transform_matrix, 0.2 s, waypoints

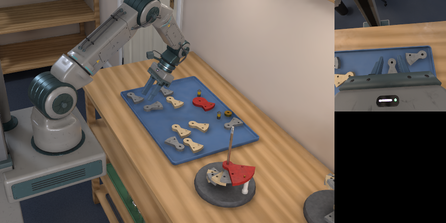R 471 220 76, -57 -1 -82, -1 100 -1, 40. Base. Camera -186 -1152 1024, 40 73 -56, 89 -46 3
matrix: -0.819 -0.008 -0.573 0.471 -0.004 1.000 -0.009 0.220 0.573 -0.005 -0.819 0.076; gripper: 0.040
base: 0.000 0.000 0.000

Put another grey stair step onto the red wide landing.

matrix: -0.819 0.001 -0.573 0.472 0.002 1.000 -0.001 0.223 0.573 -0.002 -0.819 0.063
